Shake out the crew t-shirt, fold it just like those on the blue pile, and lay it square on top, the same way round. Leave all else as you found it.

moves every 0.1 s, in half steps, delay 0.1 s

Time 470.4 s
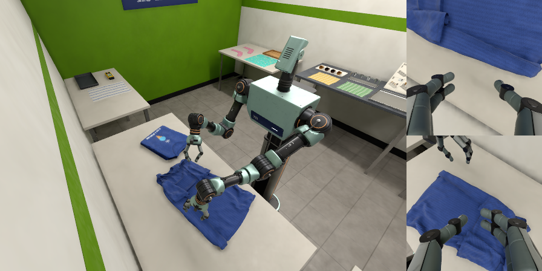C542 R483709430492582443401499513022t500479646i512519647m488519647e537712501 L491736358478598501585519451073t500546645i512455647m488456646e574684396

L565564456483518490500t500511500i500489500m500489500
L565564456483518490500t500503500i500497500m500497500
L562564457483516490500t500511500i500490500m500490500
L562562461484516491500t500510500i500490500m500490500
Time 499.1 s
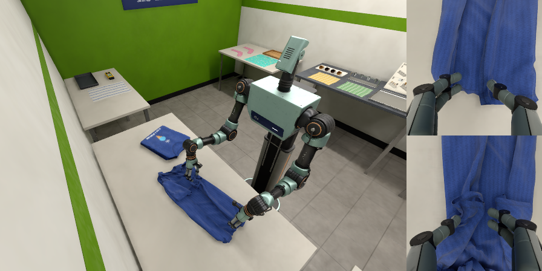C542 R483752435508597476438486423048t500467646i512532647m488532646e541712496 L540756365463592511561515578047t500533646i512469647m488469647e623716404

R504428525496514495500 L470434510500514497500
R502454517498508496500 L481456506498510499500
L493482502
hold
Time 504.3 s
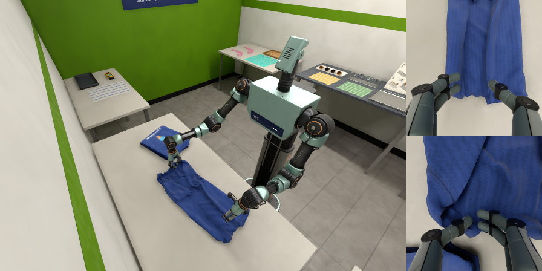C542 R447768468506600502436505423007t500489641i512513644m488513644e514699503 L534745366466593514568514572050t500534646i512467647m488467647e616714403

R483498512502500504500t500490504i500507503m500507503
R483496512t500493503i500505502m500505502
R483496512502498504500
R483494512
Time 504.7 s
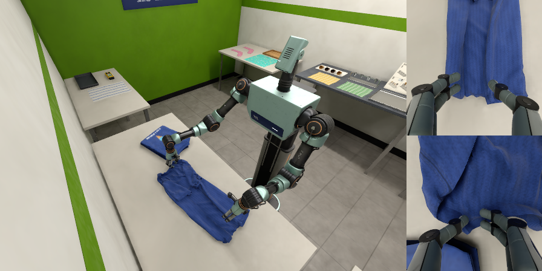C542 R443768471504600503436505423022t500480645i512519646m488519646e512697503 L534745366466593514568514572050t500534646i512467647m488467647e616714403

R490486510
R494474505
R499468504
R500466503500502500500t500498500i500503500m500502500
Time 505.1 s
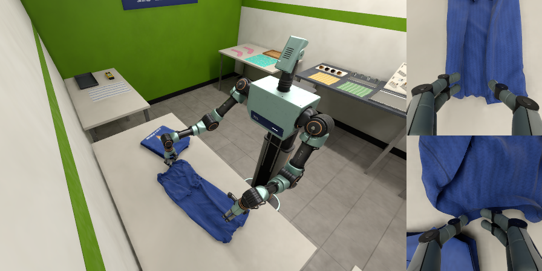C542 R440765472503600504437505423022t500480645i512519646m488519646e510697504 L534745366466593514568514572050t500534646i512467647m488467647e616714403

R514464498494508498500
R529462492485514496500t500496500i500504500m500504500
R538460489482516494500
R540460487480516493500t500495500i500504500m500504500
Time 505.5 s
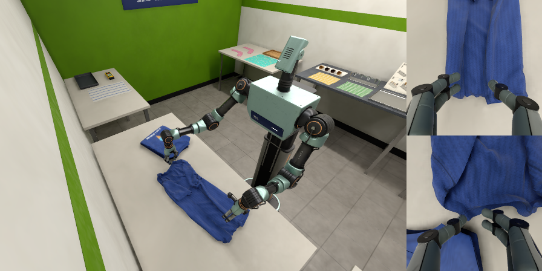C542 R444758471504600497432501427028t500477645i512522646m488522646e513700510 L534745366466593514568514572050t500534646i512467647m488467647e616714403

R538460486482516494500m500503500
R538460489482518494500t500496500i500504500m500504500
R538460486480518493500i500503500
R537462488482516494500
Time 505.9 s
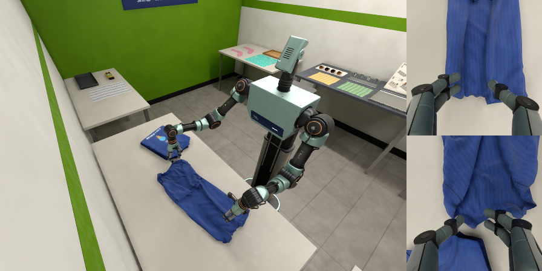C542 R450751468507599486425496434035t500473645i512526647m488525646e516702515 L534745366466593514568514572050t500534646i512467647m488467647e616714403

R523476492488508496500t500499500
R511490498m500501500
hold
hold
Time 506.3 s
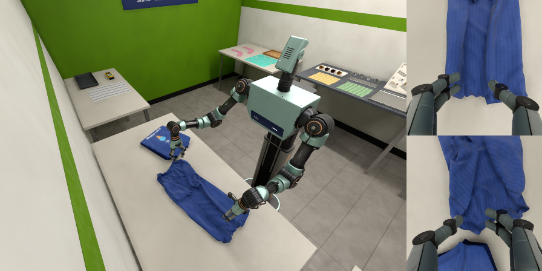C542 R455746466508597477420492440039t500471645i512528647m488527646e518703521 L535745366466593514568514572050t500534646i512467647m488467647e616714403

L506508499501498496500t500507500i500493500m500493500
L508518499500496493500t500504500i500496500m500496500
L510522500500496493500t500511500i500489500m500489500
L510522497500496493500t500503500i500497500m500497500
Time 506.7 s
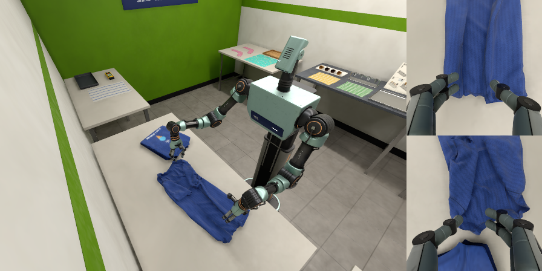C542 R455746466508597477420492440039t500471645i512528647m488528646e517703521 L535748366469594513567512573058t500539646i512463647m488463647e615714404

L510524497500496490500t500510500i500490500m500490500
L510524497500496490500t500503500i500496500m500496500
L511524498499496492500t500511500i500488500m500488500
L510522497499496492500t500504500i500496500m500496500
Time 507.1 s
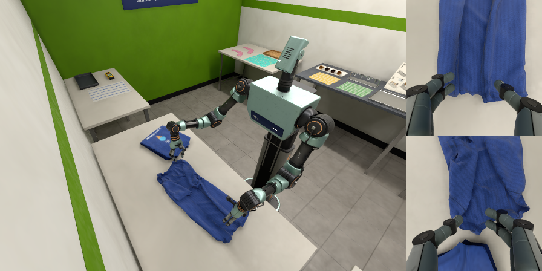C542 R455746466508597477420493440039t500471645i512528647m488528646e517703521 L537753366475596513566507575074t500546646i512455647m488455647e615714404

L511524498500498490500t500511499i500489499m500489499
L510522497502498491500t500504499i500496499m500496499
L510524497500496493500t500511500i500489500m500489500
L508522496500496493500t500516500i500484500m500484500
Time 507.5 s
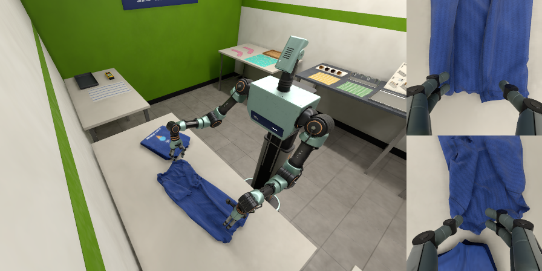C542 R455746466508597477420492440039t500471645i512528647m488528646e517703521 L539757365480597513565504576092t500555645i512446647m488446647e614714404

L506526499499498494500t500517500i500482500m500482500
L503530500t500511500i500487499m500487499
L503534502i500494500
L503530502t500503500i500498500m500498500
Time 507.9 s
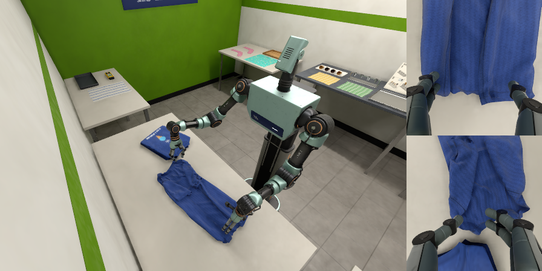C542 R455746466508597477420492440039t500471645i512528647m488528646e517703521 L540764365484598512564501577126t500573646i512427646m488427646e613714405

L502524501
L500516500
L503514500
L503512500
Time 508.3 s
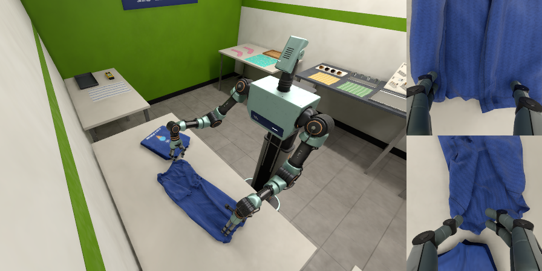C542 R455746466508597477420492440039t500471645i512528647m488528646e517703521 L539769365483598512564501577126t500575646i512426646m488426646e614714405

L503508500
hold
hold
hold
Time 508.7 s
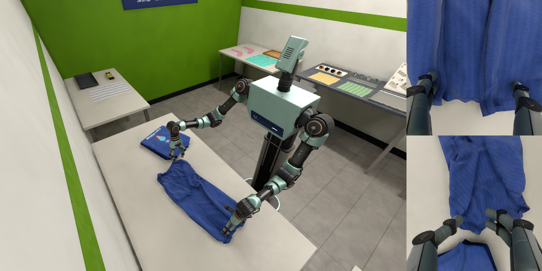C542 R455746466508597477420492440039t500471645i512528647m488528646e517703521 L540770365483598512564502577126t500576645i512426646m488425646e614714405

L509500494m500501501
L518500489t500499500
L524500485
L522500484m500502501
L522500484
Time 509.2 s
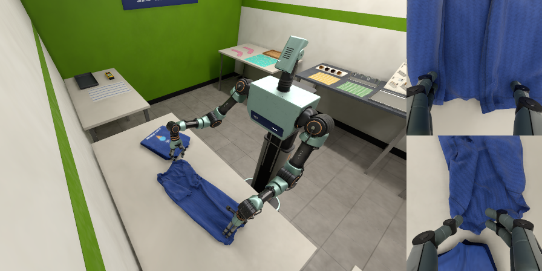C542 R455746466509597477420493440039t500471645i512528647m488528646e517703521 L542770362483598512564502577126t500575645i512426646m488425647e617714403

L522500484m500502500
L521500486m500502500
L521500486m500502500
L522500484
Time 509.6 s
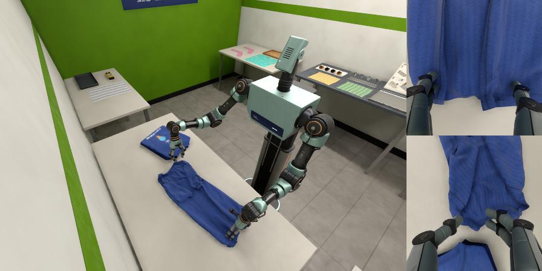C542 R455746466508597477420492440039t500471645i512528647m488528646e517703521 L546770360483598512564502577126t500575645i512426646m488426647e619714401

L521500486
L514492491
L508482496
L502474501
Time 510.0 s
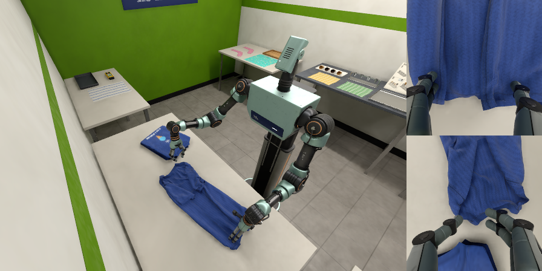C542 R455746466508597477420492440039t500471645i512528647m488528646e517703521 L549770357483598512564502577126t500575645i512426646m488427646e622714399

L496472502500502503500t500497500i500503500m500503500
L479464504499510504500t500494503i500505502m500505502
L461458508498522506500t500497500i500503500m500503500
L447452510498528509500t500495501i500503501m500503501
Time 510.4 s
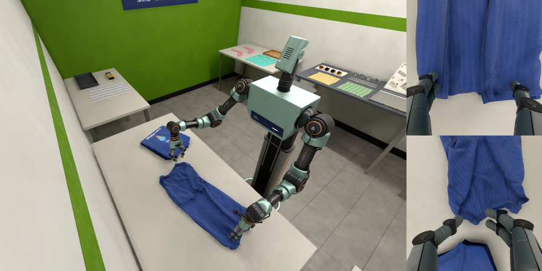C542 R455746466508597477420492440039t500471645i512528647m488528646e517703521 L548765357482598512565502576126t500572646i512429647m488430647e622714398

L447454510497528510500t500487503i500510503m500510503
L447454510497528510500t500498499i500503499m500503499
L449454512496528509500t500500498i500506498
L449452512497530508500t500503497i500499498
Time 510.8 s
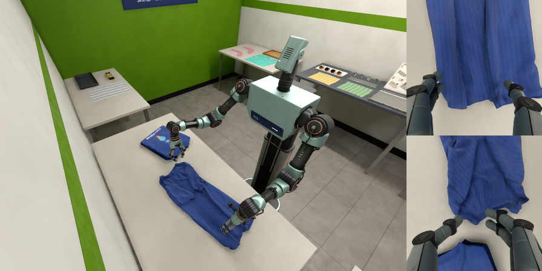C542 R455746466508597477420493440039t500471645i512528647m488528646e517703521 L537755359479597514579508561109t500563648i512436649m488437649e613712398

L450452510498530509500t500496499i500502499m500502499
L448454509497528510500t500497500i500504500m500504500
L453456510497526510500t500496500i500504500m500505500
L470472507498516506500t500497500i500504500m500504500
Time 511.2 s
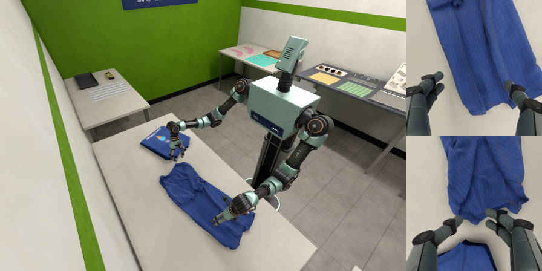C542 R455746466508597477420493440039t500471645i512528647m488528646e517703521 L525745362475595517590516541107t500563646i512439647m488438647e601707397

Lm500503500
L502498501t500499500
Lt500491501i500508501m500508501
Lt500499500i500501500m500501500
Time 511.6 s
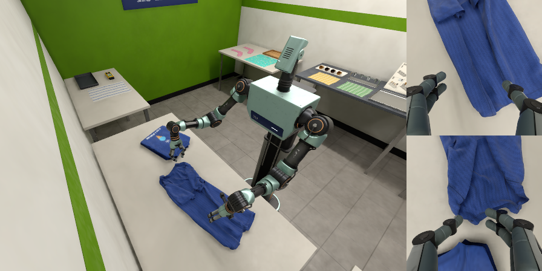C542 R455746466508597477420492440039t500471645i512528647m488528646e518703521 L522743362475595518591517537101t500560646i512442647m488442647e599706397

Lt500495500i500505500m500505500
R511492488497506498500 L490492503497504500500t500503499i500498499m500499499
R530480467491512496500 L472482507494512501500t500494500i500505500m500505500
R544470451488516493500 L456472509490518503500t500500499i500502500m500502500
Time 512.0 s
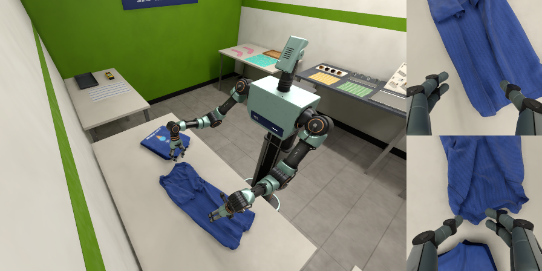C542 R456746466509597476419493441039t500471645i512528647m488528646e518703521 L521743362475595518592518536093t500556646i512446647m488446647e599706398

R549468444486518492500 L452472511489520502500t500496500i500504500m500504500
R548468443485518494500 L452472511489520502500t500497500i500504500m500504500
R548468443485518494500 L450470510489520502500i500504500m500504500
R549468444486518492500t500502500i500498500m500498500 L451470508488520503500t500491500i500504500m500505500
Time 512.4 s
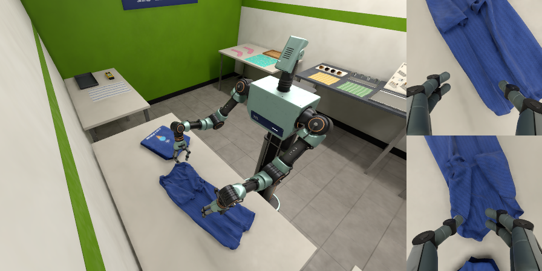C542 R464740454509593466412491453039t500471645i512528647m488528646e522706519 L511737364476596514595520522086t500553646i512449647m488449647e589701399

R550468443486520492500t500505499i500496499m500496499 L450470510488520503500t500497500i500504500m500505500
R550468443483520492500t500502500i500498500m500499500 L452472511488520503500t500491500i500504500m500505500
R549468444483518492500t500499500i500501500 L452472511489518502500t500493500i500505500m500505500
R549468442485518494500t500498501i500501501 L452470511489520502500t500492500i500511500m500505500
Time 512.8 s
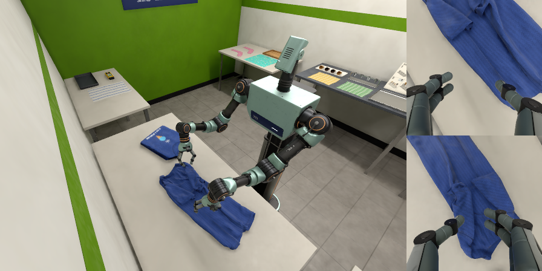C542 R475733441508588454406492467034t500474645i512525646m488526646e530711513 L499731366476597509597523505073t500545646i512454647m488455647e579692401

R549468442485518494500i500501500 L452470511489520502500t500493500i500505500m500505500
R548470443486518492500 L453472510488520503500t500496500i500511500m500511500
R549468444486518492500 L453470510488518503500t500495500i500505500m500505500
R549468444485518494500t500501500 L453470510488518503500t500495500i500510500m500511500
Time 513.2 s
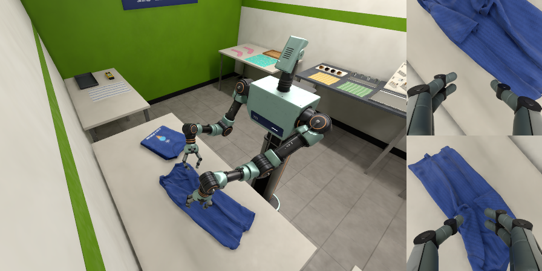C542 R484727429506583444402494481037t500472646i512526646m488526646e539713504 L489726369476597505596524489057t500537646i512464647m488463647e572684402

R550468443485518494500 L452470511489520502500t500495500i500505500m500505500
R539474454488514493500 L463476510492516501500t500494500i500506500m500505500
R521486478492508497500 L482486504496508502500t500494499i500504499m500504499
R508496496 Lt500486497i500510498m500510498
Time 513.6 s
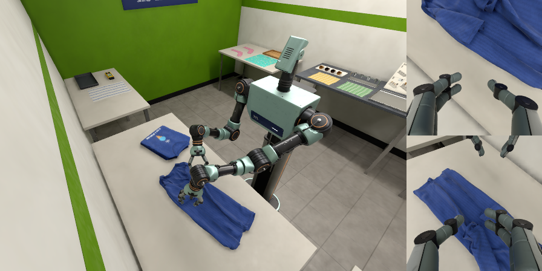C542 R492721419503577436400497492036t500473646i512526646m488526646e549714496 L480721370476597501594524476044t500531646i512471647m488470647e567676401

Lt500499500i500501500m500502500
hold
hold
hold
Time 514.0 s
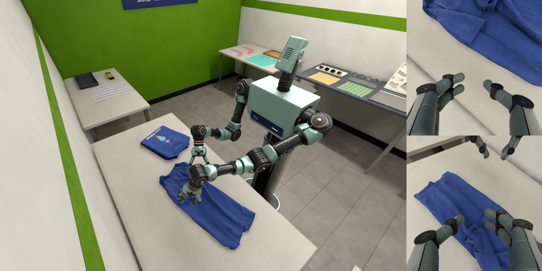C542 R493721419502576435400497493036t500473646i512526646m488526646e549714496 L480721370475597501594524476037t500527645i512474647m488473647e567676401

R503498500 Li500499500
hold
L504498501
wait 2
L503496500 B500500499
B503499492
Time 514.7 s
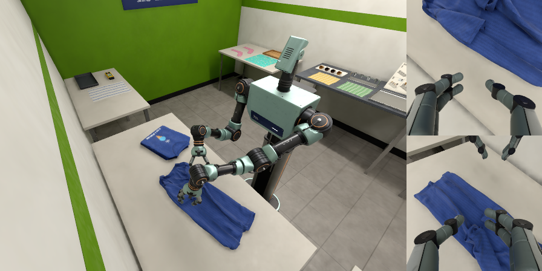C542 R493721418502576435400497493036t500473646i512526646m488526646e549714496 L480721370475597501594524476039t500529646i512472647m488472647e567676401

B507498478
B513497461
B518496447
L498500503 B522494435
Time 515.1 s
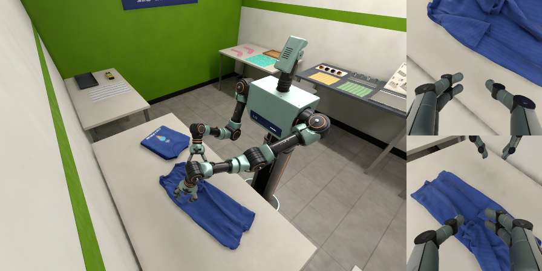C542 R488721424498576436400497498036t500473646i512526646m488526646e548714499 L472721376475597502592525471039t500529646i512472647m488472647e560676403

B524493428
B524492427
B524492427
B522493432
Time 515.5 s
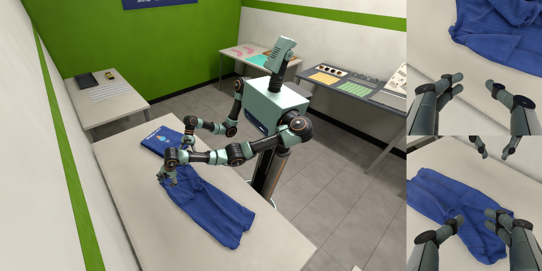C542 R467722450485576437402497520036t500473646i512526646m488526646e543714511 L442721407477597508584524451039t500529646i512472647m488472647e531676415

B519495440
B515496452
B510497469
B505499486
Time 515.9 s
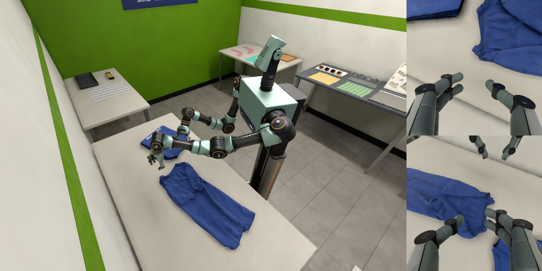C542 R457722471475576440407497535036t500473646i512526646m488526646e542714518 L425721433478597511575524438039t500529646i512472647m488472647e517676425

hold
R505496495502500500500
hold
hold
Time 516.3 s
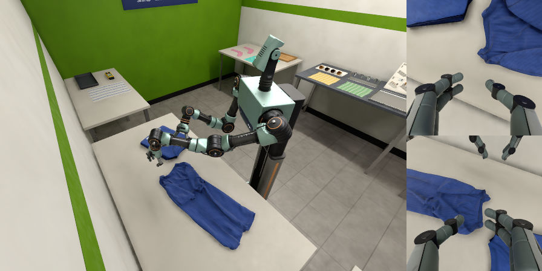C542 R457721473474577441407497537036t500473646i512526646m488526646e542714518 L425721435478597512574524437039t500529646i512472647m488472647e516676425

R500500502
hold
hold
hold
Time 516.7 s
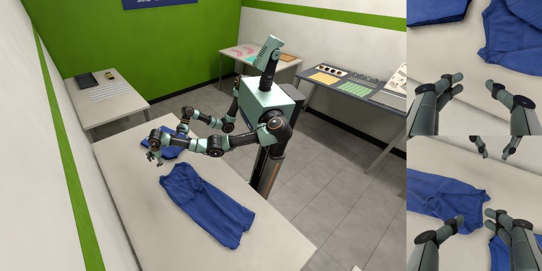C542 R457721473474577441407497537036t500473646i512526646m488526646e542714518 L424721435478597512574524437039t500529646i512472647m488472647e516676425

hold
hold
R502502500 L502500500
R502510500e496510499 L502510500e496506497
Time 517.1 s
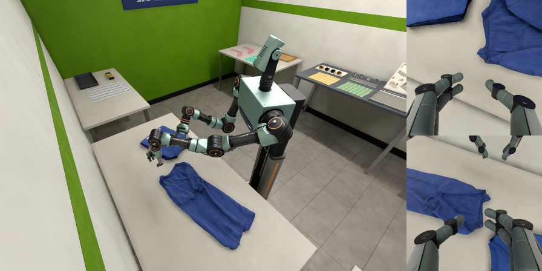C542 R457721473474577441407497537036t500473646i512526646m488526646e542714518 L424721435478597512574524437039t500529646i512472647m488472647e516676425

R502522500e496526499 L504522499e496522497
R502536498e496540499 L504538499e498538498
R502548498e498546500 L502548498e498542498
R502554498e502546502 L502554498e498544498
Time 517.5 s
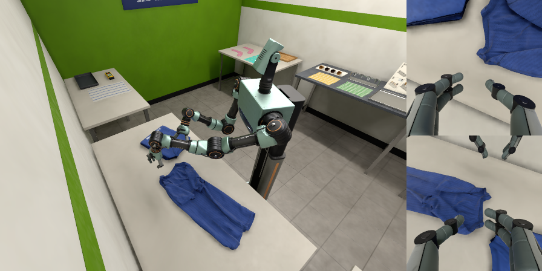C542 R457727473474577441407497537036t500473646i512526646m488526646e542721518 L424727435478597512574524437039t500529646i512472647m488472647e516683425

R502550500e500544502 L504550499e498542498
R502544500e498544502 L504544501e498540498
R502540500e496544501 L502540500e496540497
R502544500e498546500 L502542500e496540497
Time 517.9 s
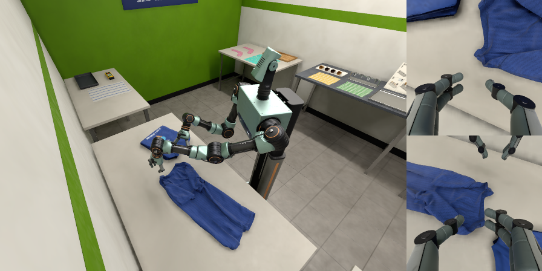C542 R457737473474577441407497536036t500473646i512526646m488526646e542728518 L424736434478597512574524437039t500529646i512472647m488472647e516690425

R502542500e496544499 L502542500e498540498
R502544498e498544500 L504542499e498542498
R502540498e496542499 L504540499e498540498
R502540498e496542499 L504542501e498540498
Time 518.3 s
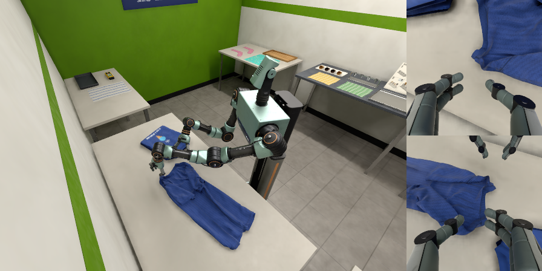C542 R457746473474577441407497537036t500473646i512526646m488526646e542738518 L424745435478597512574524437039t500529646i512472647m488472647e516699425

R502540500e496544501 L502542500e496538497
R502534500e494542499 L502534500e496538499
R502524500e492536498 L502522498e496532499
hold
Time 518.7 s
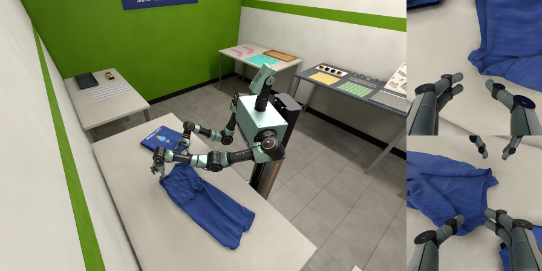C542 R457755473474577441407497537036t500473646i512526646m488526646e542746518 L424754435478597512574524437039t500529646i512472647m488472647e516708425

hold
L504496501
hold
hold
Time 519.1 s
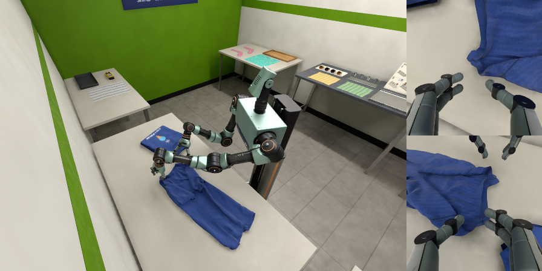C542 R457756473474577441407497537036t500473646i512526646m488526646e542749518 L424755435478597512574524437039t500529646i512472647m488472647e516711425

R502514498503498505500t500499500 L504514501500500498500
R505530497504496509500i500501500m500501500 L504526501501500496500
R507538495506496511500 L506534501501500494500
R507538495506496511500t500498500i500502500 L506530501503500495500
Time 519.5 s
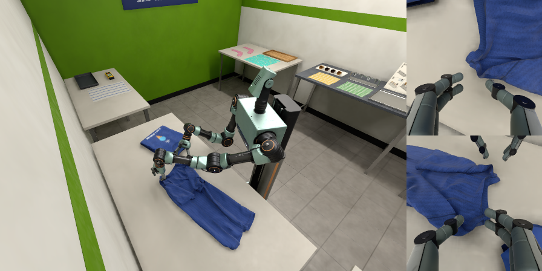C542 R457760472472577442407492535037t500472646i512527646m488527646e546750516 L425759435480597512575523437039t500529646i512472647m488472647e516710424

R505536495506496509500t500499500i500501500m500501500 L506532501503500495500
R505536495504496509500 L504532501501500496500
R505528497503498507500 L504526501
R504520501 L504518501
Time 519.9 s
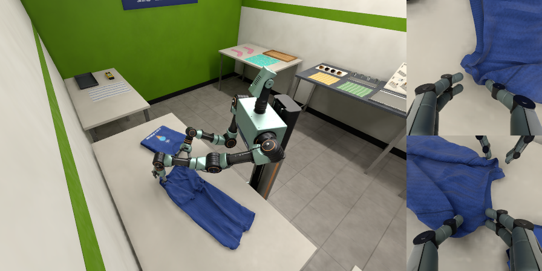C542 R458768471469577444406485532039t500471646i512528646m488528646e551750515 L425766435484598513575521438039t500529646i512472647m488472647e515708423

R502512500 L504512499
R502512500 L502510498
L502506498
L502502500
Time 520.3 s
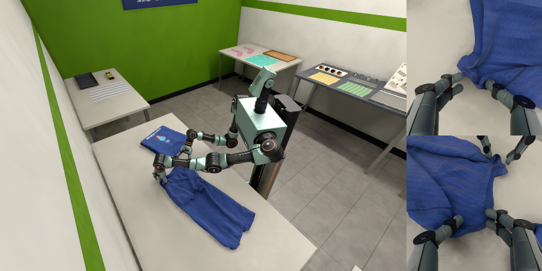C542 R458770471468577444407484532039t500471646i512528646m488528646e551751515 L425769435484598513575521438039t500529646i512472647m488472647e515708423

Rt500499500
R500502500
Rt500501500 Lt500499500i500501500m500501500
R500504500t500505499i500497499m500497499 Lt500495499i500504499m500504499
R500504500t500512497i500492498m500492498 L502502500502502500500t500497500i500504500m500503500
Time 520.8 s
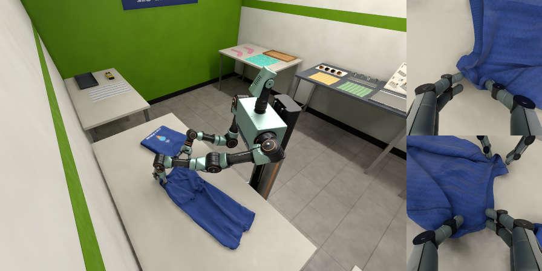C542 R458770471468577444406484532039t500472645i512528646m488528646e551751515 L425769435484598513575521438039t500528646i512472647m488472647e514708423

R498504502t500520493i500485496m500485496 Lt500493498i500506499m500506499
Rt500525489i500479493m500479493 L502502502t500498500i500502500m500502500
R498500502t500519492i500483495m500482495 Lt500495499i500504499m500504499
Rt500508499i500491499m500490499 L502500502t500487496i500510497m500510497
